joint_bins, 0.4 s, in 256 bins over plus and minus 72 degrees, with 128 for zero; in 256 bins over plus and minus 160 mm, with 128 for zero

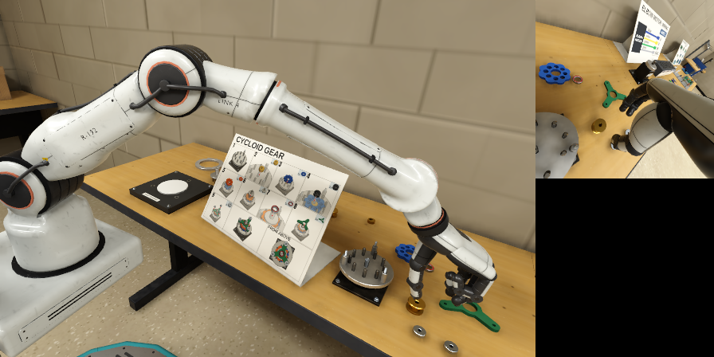R joints 69 50 66 -2 32 -18, 383 -748 91, -1 0 -100, 45 -89 0, 58, tips 22 27 177, 33 107 178, 9 107 178, -14 57 94, -31 56 84. Torso joints 507. Base. Camera -213 -624 565, 81 39 -43, 46 -89 5

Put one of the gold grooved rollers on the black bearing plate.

130 130 123 151 139 82 109 128 128 128 128 128 128 128 128 128 128 128 128 128 128 128 128 128 128 128
